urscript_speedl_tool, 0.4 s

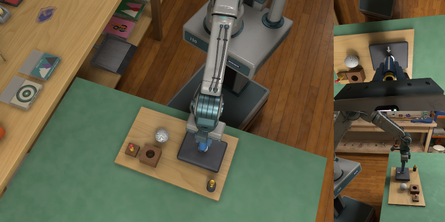R 86 1059 484, 0 100 0, 93 0 -37, 28. Camera 1172, -3 87 49, 100 3 0

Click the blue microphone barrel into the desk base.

speedl(in_tool([0.000, 0.000, 0.006, 0.00, 0.00, 0.00]), a=5)
rq_move(255)
